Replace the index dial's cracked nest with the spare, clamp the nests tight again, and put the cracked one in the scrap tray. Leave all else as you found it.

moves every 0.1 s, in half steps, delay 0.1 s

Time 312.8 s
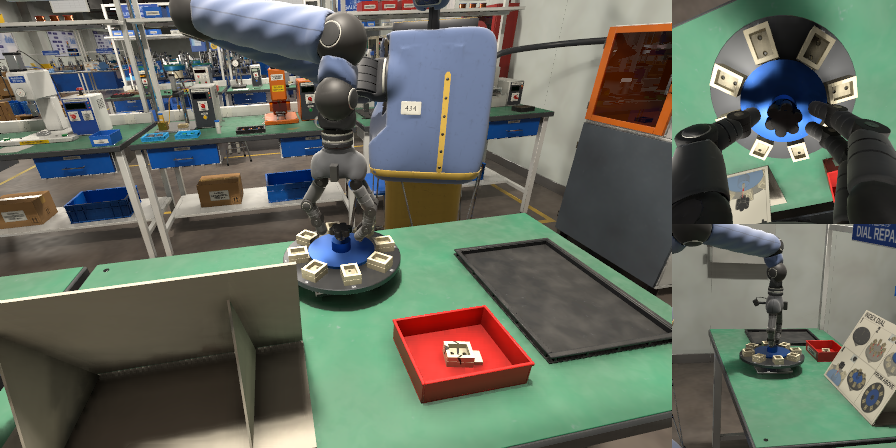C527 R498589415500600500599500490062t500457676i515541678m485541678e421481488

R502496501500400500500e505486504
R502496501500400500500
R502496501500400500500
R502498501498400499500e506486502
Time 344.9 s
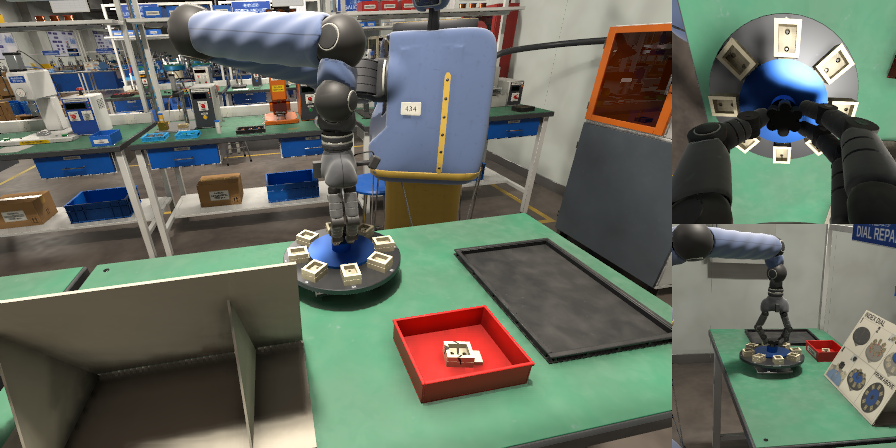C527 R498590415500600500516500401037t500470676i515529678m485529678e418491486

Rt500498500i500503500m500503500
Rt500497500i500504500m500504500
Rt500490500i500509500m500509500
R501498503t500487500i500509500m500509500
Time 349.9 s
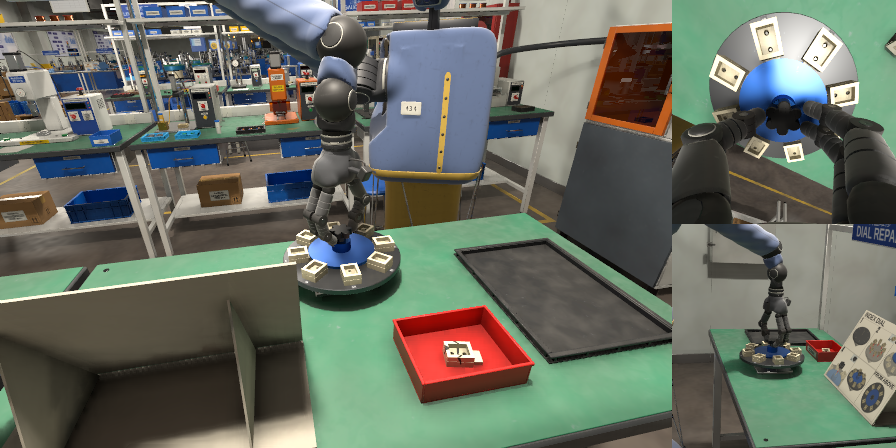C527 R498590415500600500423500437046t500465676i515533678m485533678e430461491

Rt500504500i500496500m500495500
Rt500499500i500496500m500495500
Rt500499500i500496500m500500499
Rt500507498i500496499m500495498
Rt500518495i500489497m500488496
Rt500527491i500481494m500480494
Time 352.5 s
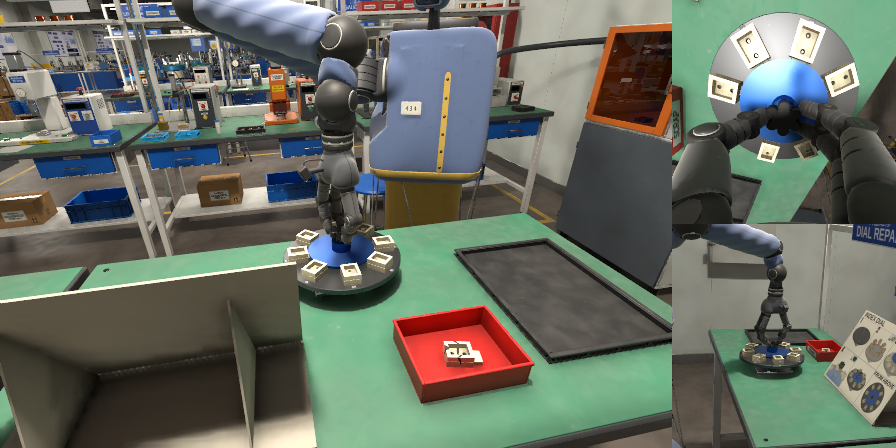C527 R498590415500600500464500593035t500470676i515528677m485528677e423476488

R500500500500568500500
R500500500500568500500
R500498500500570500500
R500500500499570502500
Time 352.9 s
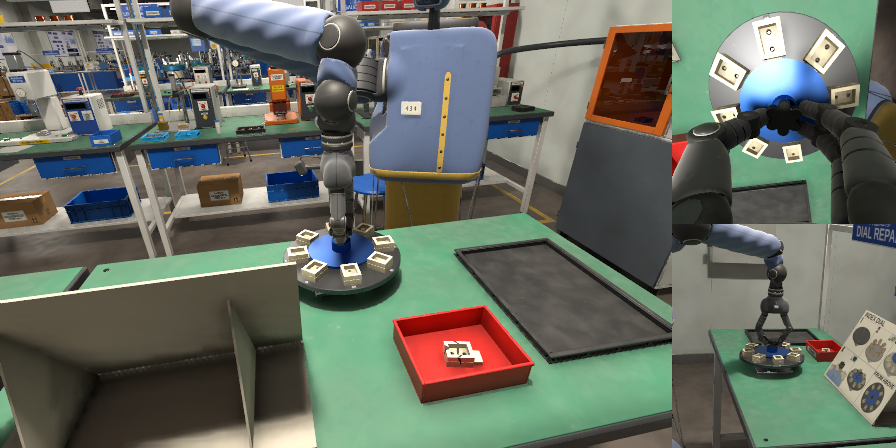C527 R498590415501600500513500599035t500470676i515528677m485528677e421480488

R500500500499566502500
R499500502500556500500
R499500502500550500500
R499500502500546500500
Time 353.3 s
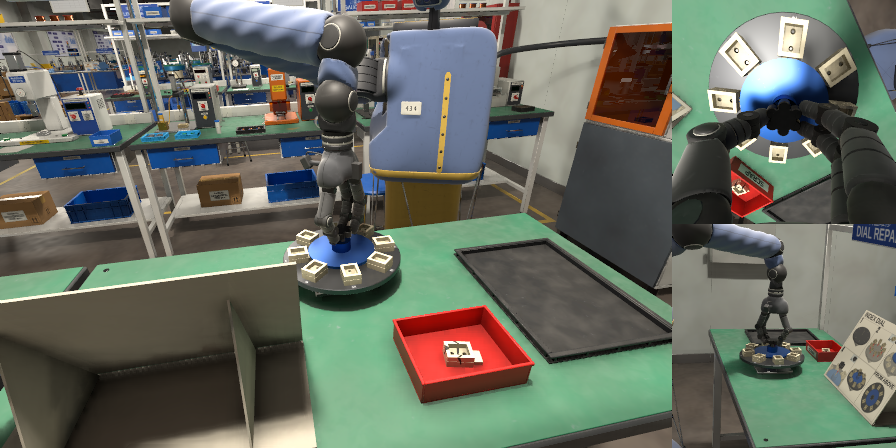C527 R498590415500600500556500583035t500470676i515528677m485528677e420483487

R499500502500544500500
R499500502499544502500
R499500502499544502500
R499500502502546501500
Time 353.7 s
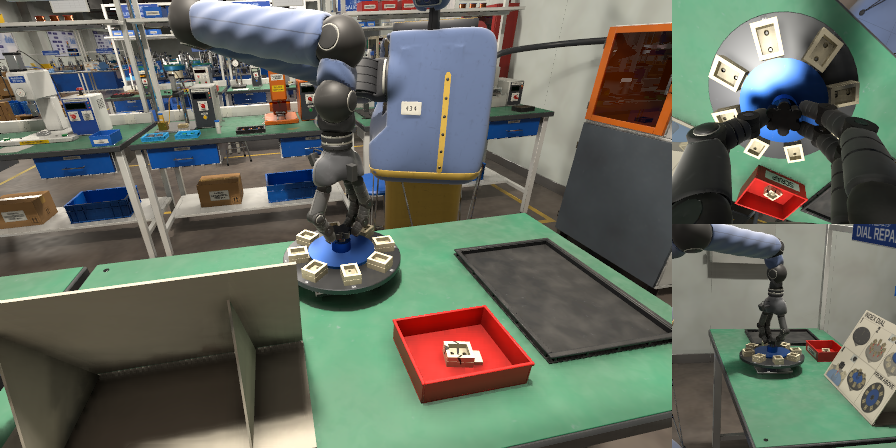C527 R498590415500600500580500560035t500471676i515528677m485528677e419486487

R499500502500546500500
R499500502500544500500
R499500502500544500500
R499500502499546502500
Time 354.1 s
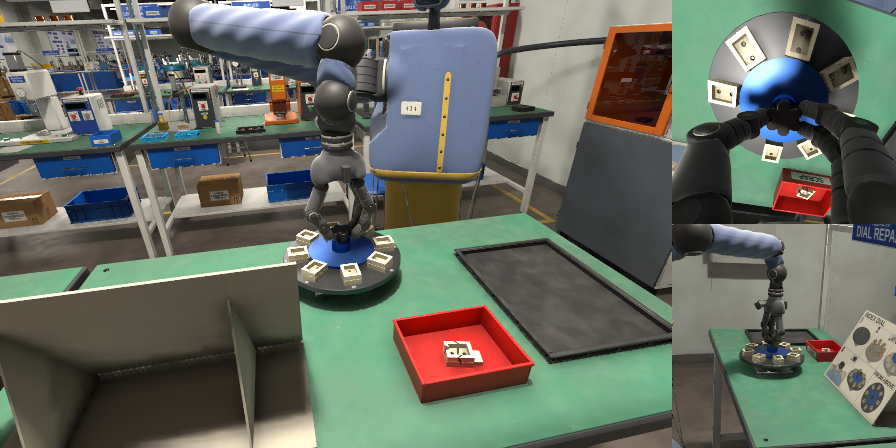C527 R498590415501600500595499531035t500471676i515528677m485528677e418488487

R501500503499546502500
R501500503502544501500
R499500502502544501500
R499500502500544500500
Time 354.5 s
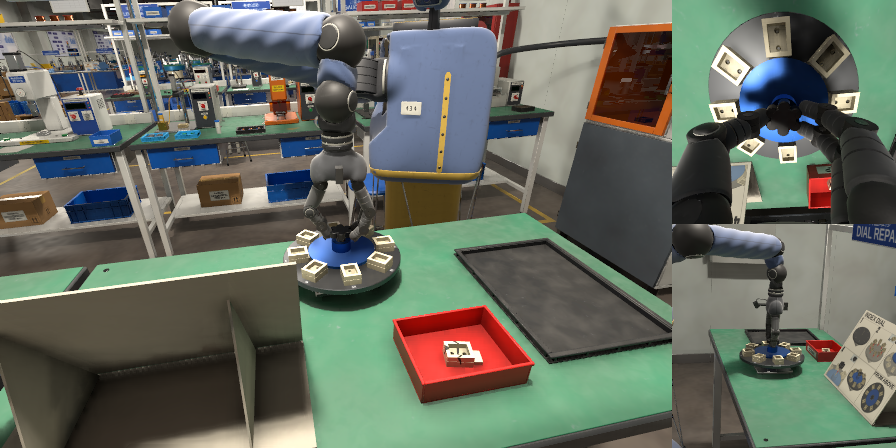C527 R498590415501600500600499499035t500471676i515528677m485528677e418490486

R501500503499544502500
R501500503499546502500
R501500503500546500500
R501500503500544500500
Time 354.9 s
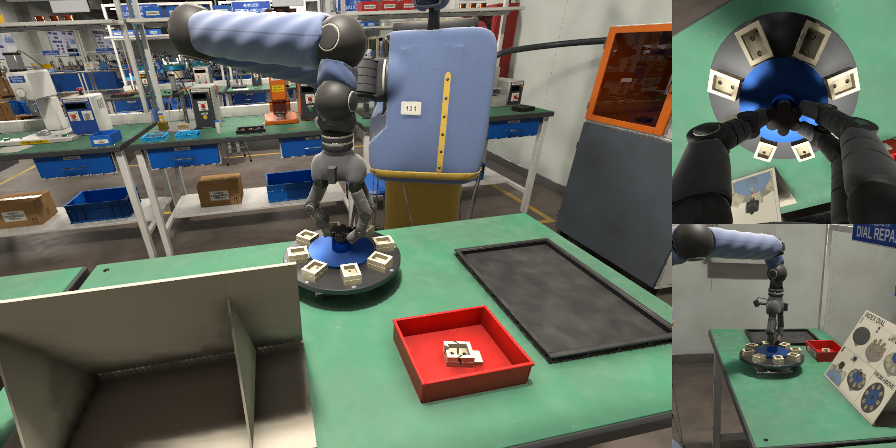C527 R498590415500600500595500467035t500471676i515528677m485528677e418491485

R501500503500544500500
R501500503502544501500
R501500503502546501500
R501500503500546500500
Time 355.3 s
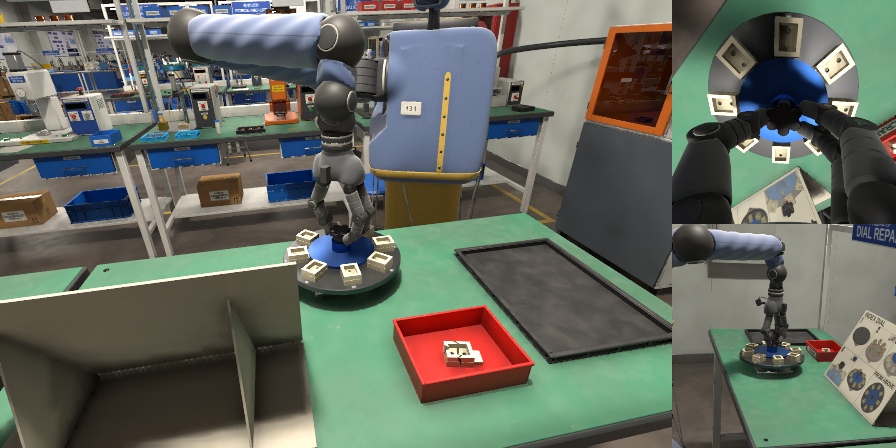C527 R498590415501600500579500439035t500471676i515528677m485528677e417493485

R501500503500544500500
R501500503500544500500
R501500503500546500500
R501500503500546500500
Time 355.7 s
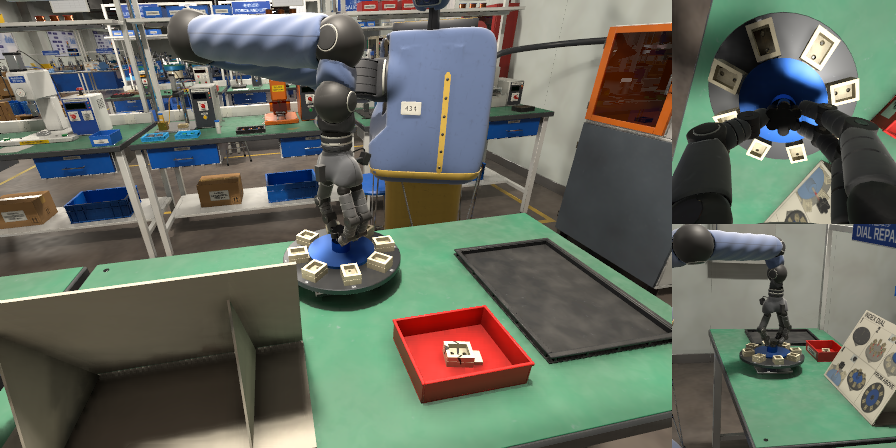C527 R498590415501600500556499417035t500471676i515528677m485528677e417494485

R501500503502546501500
R501500503502546501500
R501500503499540502500
R501500503499524502500
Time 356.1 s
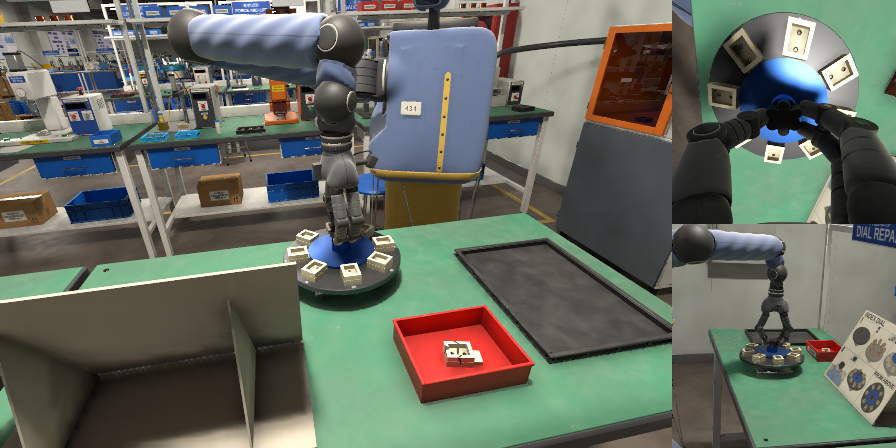C527 R498590415501600500527500404035t500471676i515528677m485528677e417494485

R502498501500494500500
hold
hold
hold
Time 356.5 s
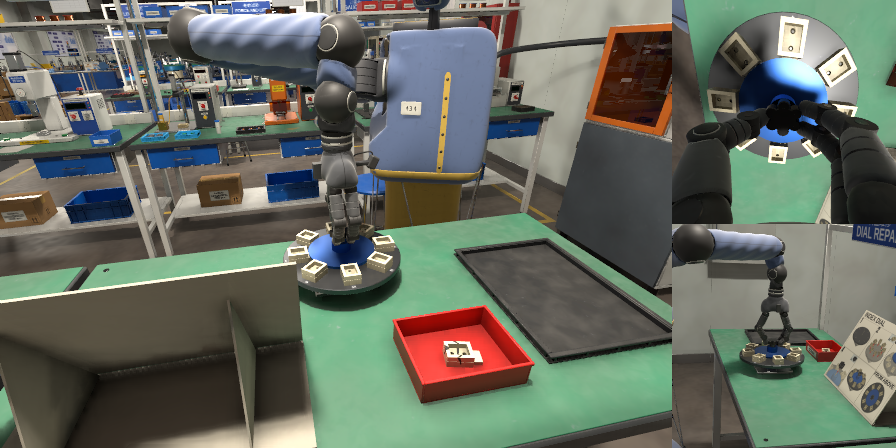C527 R498590415500600500523500403035t500471676i515528677m485528677e417493485

hold
R501498503500502500500
R501496503500504500500e501490504
R501496503500506500500e503482505
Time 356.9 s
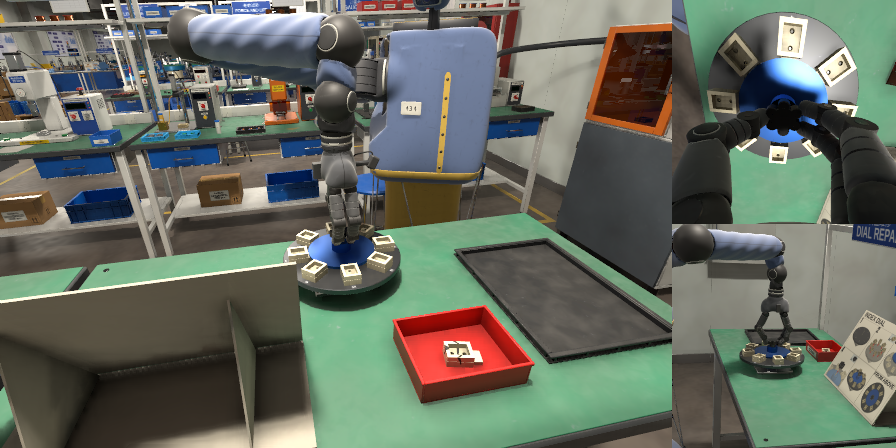C527 R498590415500600500521500402035t500471676i515528677m485528677e417493485

R501496503500506500500e505480504
R503498503500506500500e505480504
R503498503500506500500e505480504
R503498503500506500500e506482502
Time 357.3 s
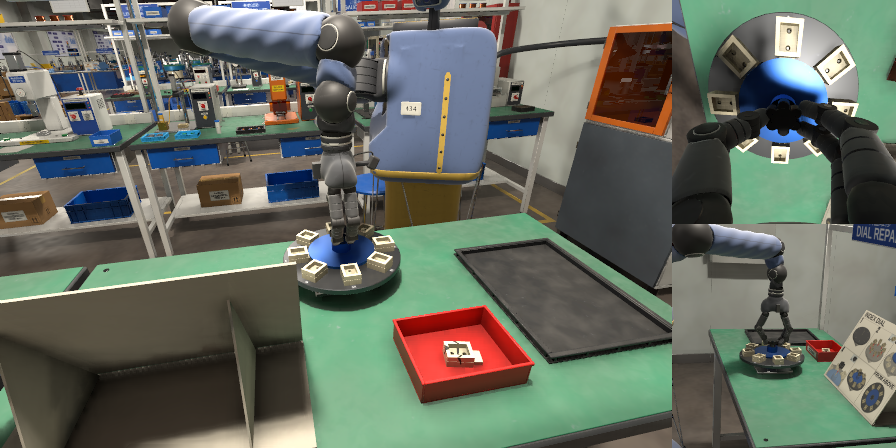C527 R498590415500600500518500402035t500471676i515528677m485528677e418488486

R503498503500506500500
R503498503500506500500e504490501
R503498503500506500500
hold
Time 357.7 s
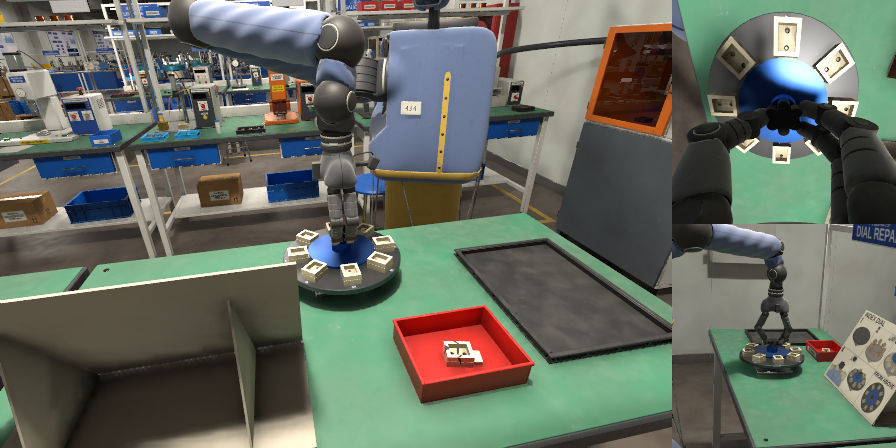C527 R497590415501600500516499401035t500471676i515528677m485528677e419485487

R503498503502506501500e502496501
hold
hold
R503496503500504500500e499496502
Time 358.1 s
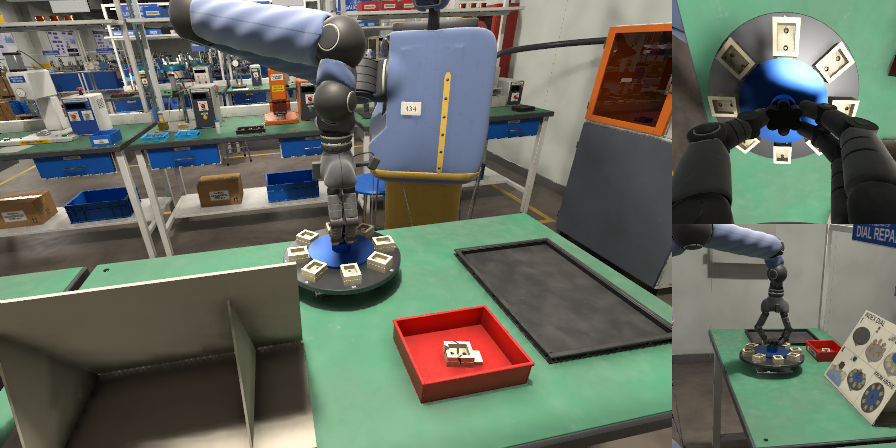C527 R498590415500600500514500401035t500471676i515528677m485528677e420483487

R503496503500506500500
hold
Re502494501
R504498501500506500500
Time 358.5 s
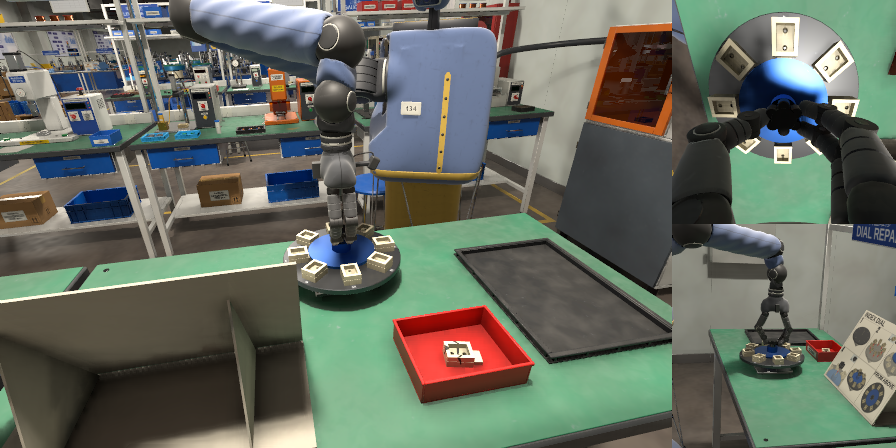C527 R497590415501600500513500401035t500471676i515528677m485528677e420482488

hold
R502496501500506500500e504490501
R502498501500508500500e508480502
R504498501500510500500e510480503
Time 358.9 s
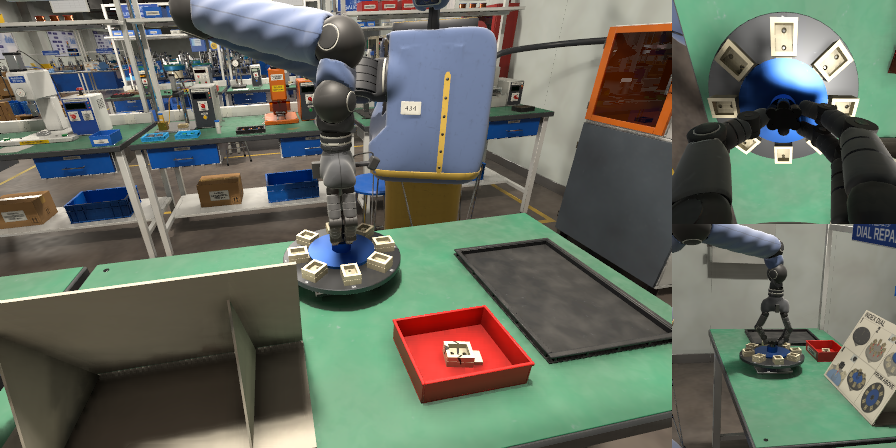C527 R497590415501600500511500401035t500471676i515528677m485528677e421479488

R504498501500510500500
Re504494499
hold
hold
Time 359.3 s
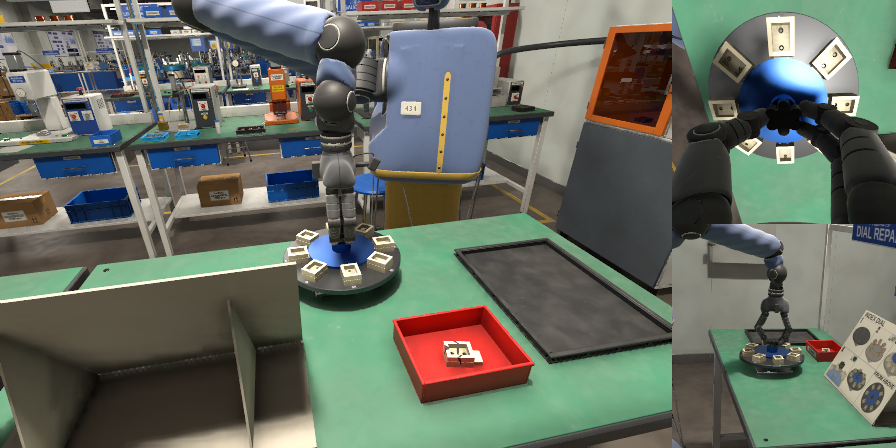C527 R497590415501600500508500400035t500471676i515528677m485528677e423476489

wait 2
R504498501500506500500e503498499
Re506488500
R504498501500508500500e510484501
R504498501500508500500
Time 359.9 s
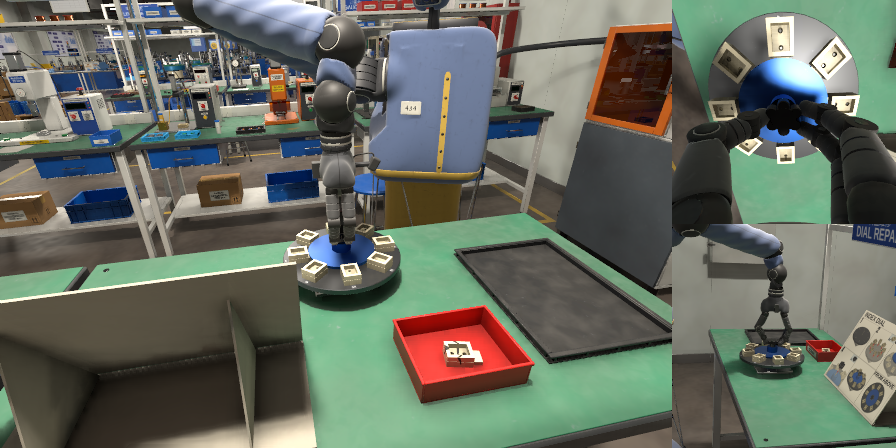C527 R497590415501600500507500400035t500471676i515528677m485528677e424473489

R504496501500508500500e504494499
R504496501500508500500
hold
hold
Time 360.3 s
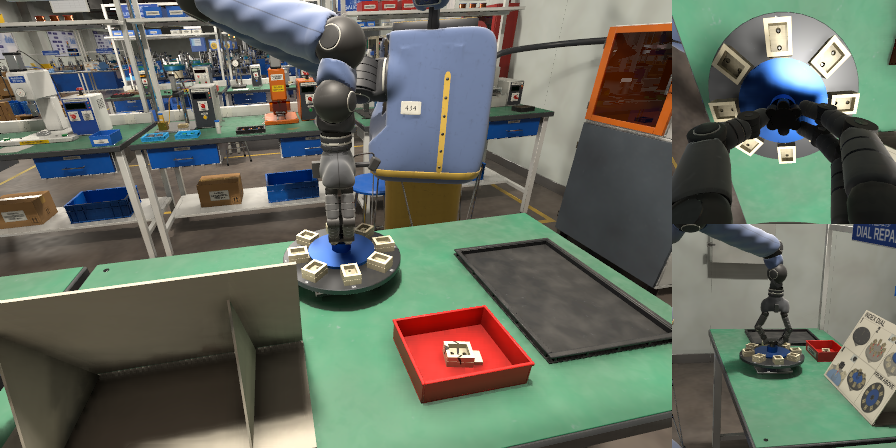C527 R497590415500600500504500400035t500471676i515528677m485527677e425470489

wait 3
Rt500513496i500489497m500490497
Rt500499500i500499500m500499500
Rt500499500i500501500m500501500
Rt500498500i500503500m500502500
Rt500497500i500504500m500503500
Rt500492500i500508500m500508500
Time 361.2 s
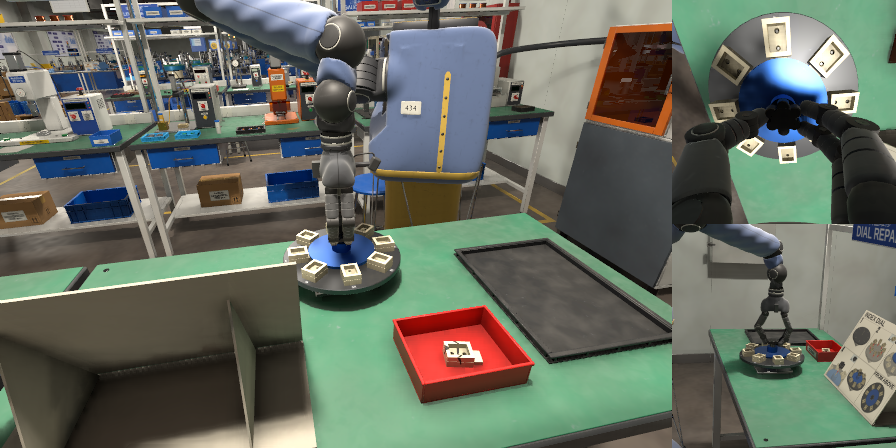C527 R498590415501600500503500400040t500468676i515530678m485530677e425471489

Rt500482500i500516500m500519500
Rt500476500i500522500m500524500
Rt500474500i500526500m500527500
Rt500482500i500521500m500519500
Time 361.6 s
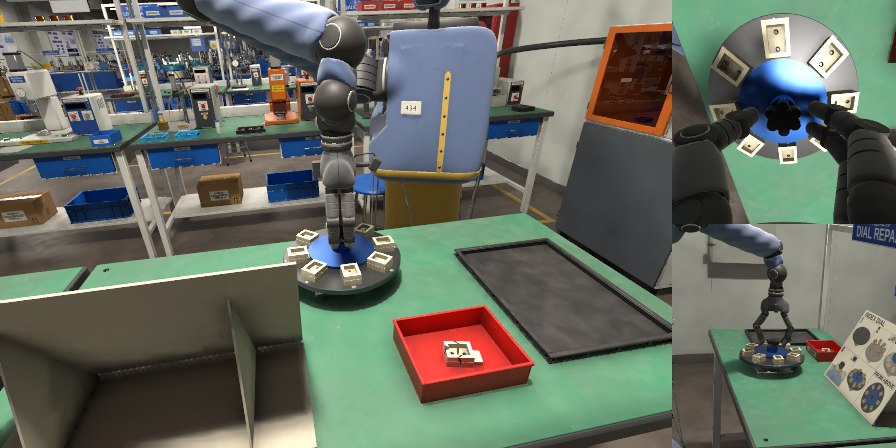C527 R498590415501600500502500400072t500451676i515545678m485546678e425471489

Rt500490500m500511500
Ri500505500
hold
hold
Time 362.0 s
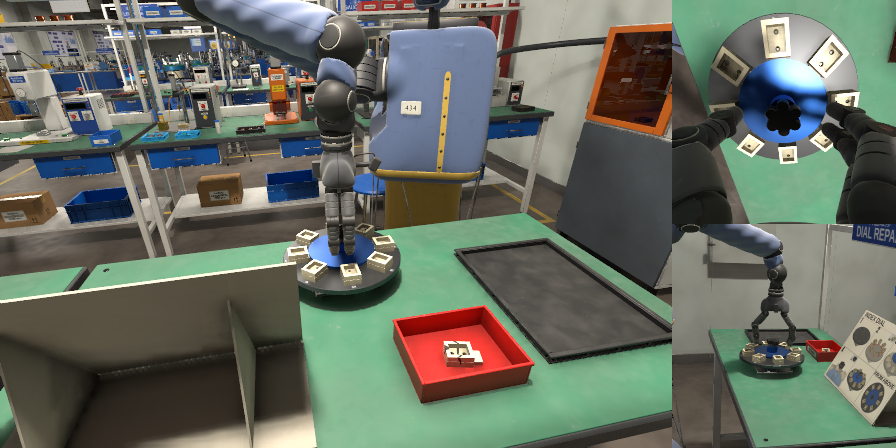C527 R498590415501600500502500400109t500433676i515565678m485565678e425471489

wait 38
R501488503
R501472503
R502450501
R500432500e507468517
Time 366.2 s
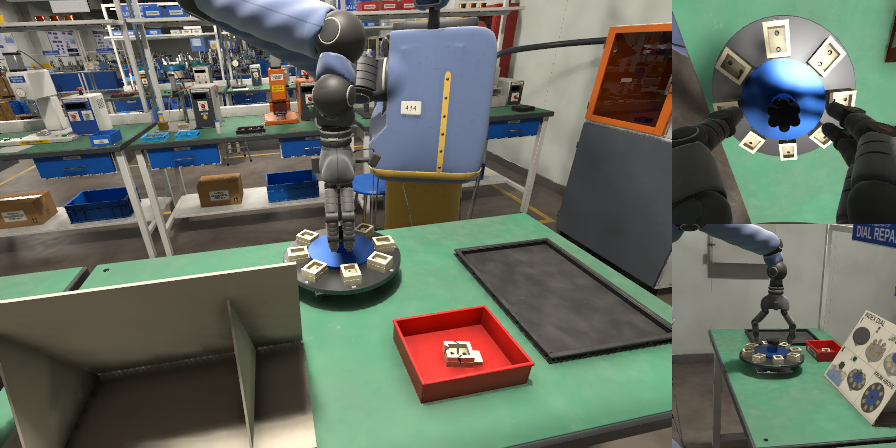C527 R498587415501600500502500400109t500433676i515565678m485565678e425470490

R486428506499496502500
R463438518502486501500e488466545
R446448527502480501500e486454560
R439450527500478500500e484454564
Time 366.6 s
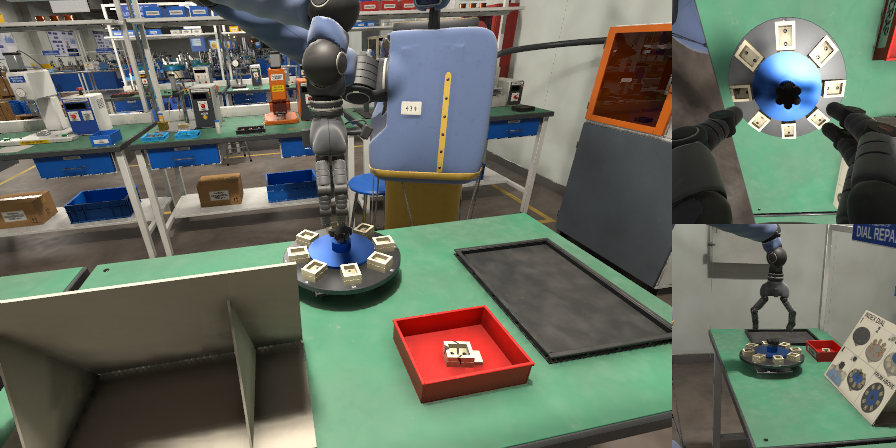C527 R492573417501600500509500400110t500433676i515565678m485565678e424462497

R439454527500478500500
R437466529502478501500
R432480529501478503500e469498553
R428486530499478502500
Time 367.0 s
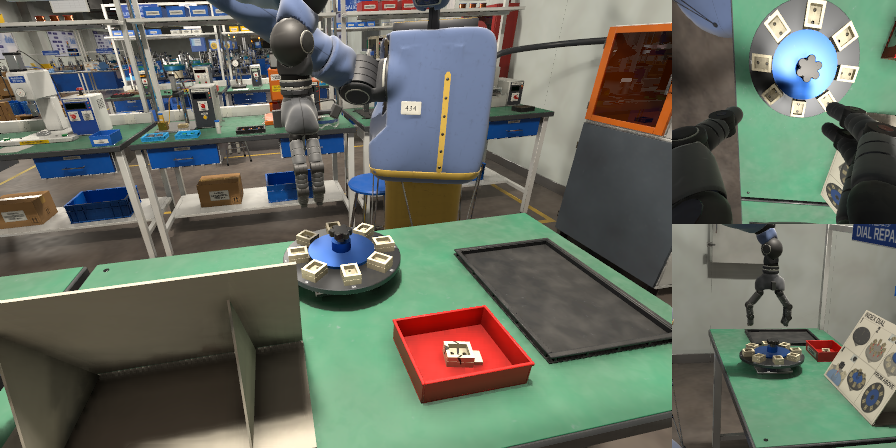C527 R478566423501600500525500403110t500433676i515565678m485565678e419456510

R428490530499480502500
R428490530501480503500e468508551
R428490530501480503500
R426486529501480503500e471506552
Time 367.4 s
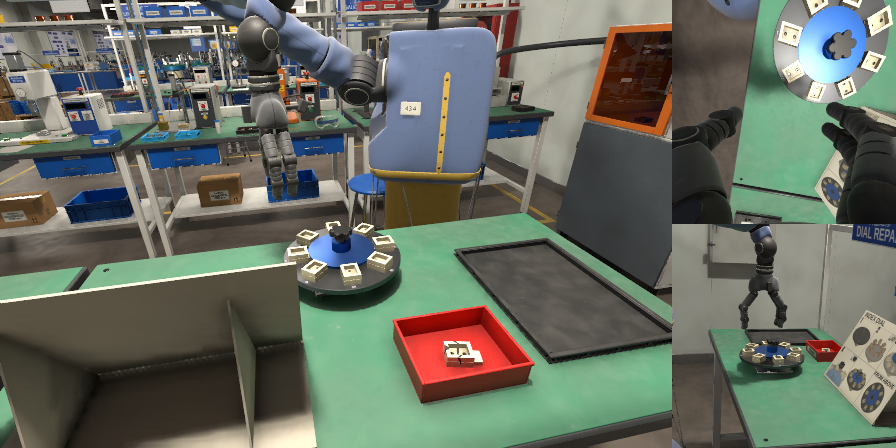C527 R462564429501600500539499408110t500433676i515565678m485565678e412457522

R424488531500480500500
R425488531500480500500
R436492531501482503500e478510544
R453490523501486503500
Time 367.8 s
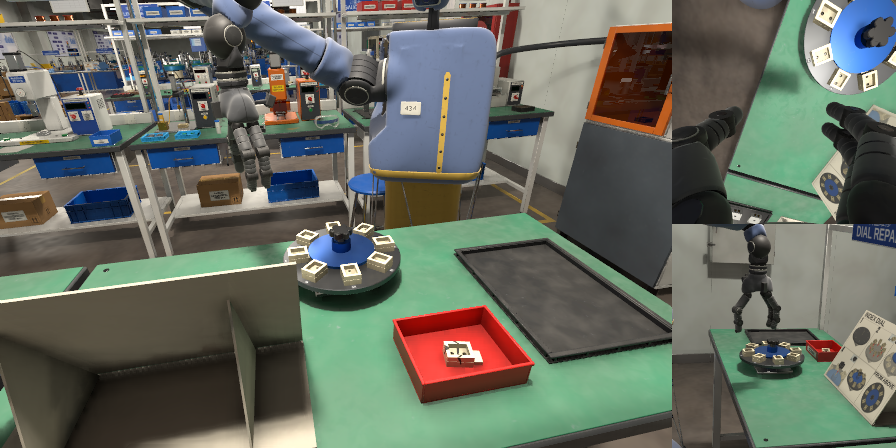C527 R446562436502600500553499415110t500433676i515565678m485565678e405459535

R472492515501492503500
R489494507
hold
hold
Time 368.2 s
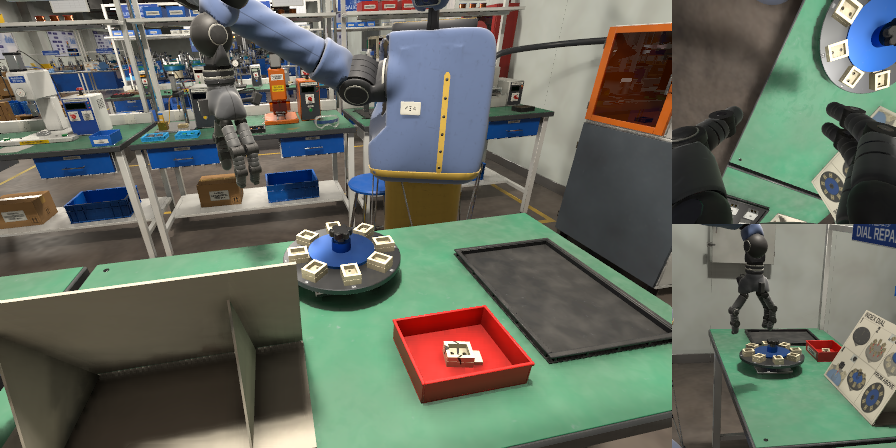C527 R441561438501600500557500418110t500433676i515565678m485565678e403460539

hold
hold
hold
hold
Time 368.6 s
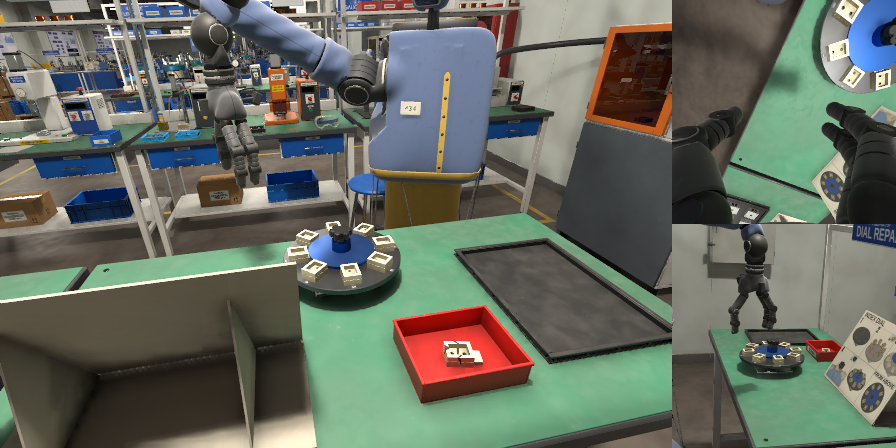C527 R441561438500600500557500418110t500433676i515565678m485565678e403460539

hold
hold
hold
hold
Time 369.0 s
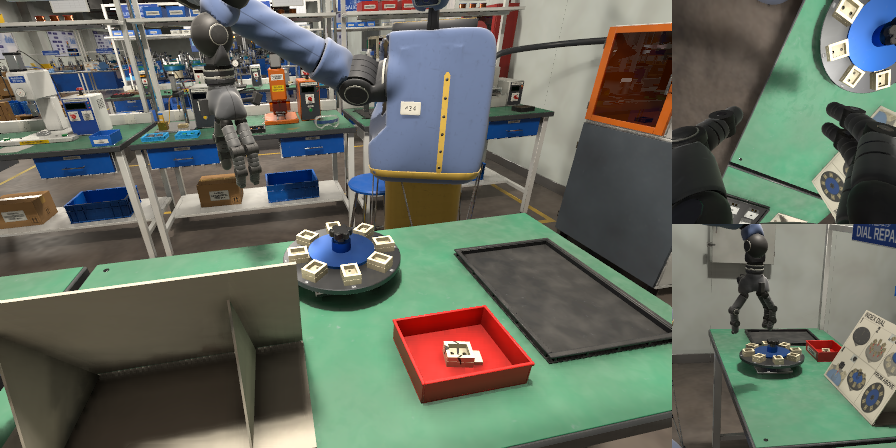C527 R441561438500600500557500418110t500433676i515565678m485565678e403460539

done
